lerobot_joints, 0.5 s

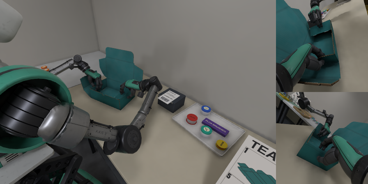R joints 41 26 -17 76 96 -87 -76, 527 -125 71, 1 48 -88, 0 88 48, 29, tips 15 25 125, 24 69 126, 7 70 125, -10 40 66, -21 39 60. L joints 43 27 -26 84 76 -85 -43, 517 114 41, -18 -16 -97, -33 94 -9, 0, tips 12 -44 121, 24 -51 124, 6 -57 125, -11 -43 55, -21 -41 49. Torso joints 221. Base. Camera -36 -558 576, 70 43 -57, 51 -86 -2
{"right_j1.pos": 41.1, "right_j2.pos": 26.4, "right_j3.pos": -17.1, "right_j4.pos": 75.8, "right_j5.pos": 95.9, "right_j6.pos": -87.1, "right_j7.pos": -75.6, "right_grip.pos": 31, "right_thumb_x.pos": 14.8, "right_thumb_y.pos": 25.1, "right_thumb_z.pos": 124.6, "right_index_x.pos": 24.2, "right_index_y.pos": 69.3, "right_index_z.pos": 125.8, "right_middle_x.pos": 6.8, "right_middle_y.pos": 69.7, "right_middle_z.pos": 125.4, "right_ring_x.pos": -9.7, "right_ring_y.pos": 40.3, "right_ring_z.pos": 65.7, "right_little_x.pos": -21.0, "right_little_y.pos": 39.1, "right_little_z.pos": 59.5, "left_j1.pos": 42.8, "left_j2.pos": 27.0, "left_j3.pos": -25.5, "left_j4.pos": 83.9, "left_j5.pos": 76.1, "left_j6.pos": -84.7, "left_j7.pos": -42.8, "left_grip.pos": 0, "left_thumb_x.pos": 11.5, "left_thumb_y.pos": -43.7, "left_thumb_z.pos": 120.9, "left_index_x.pos": 24.5, "left_index_y.pos": -51.3, "left_index_z.pos": 123.5, "left_middle_x.pos": 6.1, "left_middle_y.pos": -56.8, "left_middle_z.pos": 124.5, "left_ring_x.pos": -10.5, "left_ring_y.pos": -43.0, "left_ring_z.pos": 55.1, "left_little_x.pos": -21.4, "left_little_y.pos": -41.2, "left_little_z.pos": 49.1, "t1.pos": 221.0, "forward.pos": 0.0, "left.pos": 0.0, "turn_left.pos": 0.0}

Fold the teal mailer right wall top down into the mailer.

{"right_j1.pos": 42.2, "right_j2.pos": 26.2, "right_j3.pos": -19.6, "right_j4.pos": 74.6, "right_j5.pos": 92.5, "right_j6.pos": -86.4, "right_j7.pos": -75.4, "right_grip.pos": 9, "right_thumb_x.pos": 15.6, "right_thumb_y.pos": 33.6, "right_thumb_z.pos": 122.6, "right_index_x.pos": 23.1, "right_index_y.pos": 63.8, "right_index_z.pos": 124.9, "right_middle_x.pos": 5.9, "right_middle_y.pos": 65.7, "right_middle_z.pos": 124.3, "right_ring_x.pos": -9.7, "right_ring_y.pos": 40.3, "right_ring_z.pos": 65.7, "right_little_x.pos": -21.6, "right_little_y.pos": 39.3, "right_little_z.pos": 59.1, "left_j1.pos": 43.7, "left_j2.pos": 25.7, "left_j3.pos": -26.8, "left_j4.pos": 79.5, "left_j5.pos": 76.0, "left_j6.pos": -85.7, "left_j7.pos": -43.7, "left_grip.pos": 0, "left_thumb_x.pos": 21.1, "left_thumb_y.pos": -77.3, "left_thumb_z.pos": 100.1, "left_index_x.pos": 18.9, "left_index_y.pos": -35.1, "left_index_z.pos": 115.1, "left_middle_x.pos": 4.8, "left_middle_y.pos": -36.4, "left_middle_z.pos": 112.9, "left_ring_x.pos": -10.8, "left_ring_y.pos": -43.3, "left_ring_z.pos": 55.3, "left_little_x.pos": -21.5, "left_little_y.pos": -41.8, "left_little_z.pos": 51.1, "t1.pos": 219.9, "forward.pos": 0.0, "left.pos": -0.1, "turn_left.pos": 0.0}
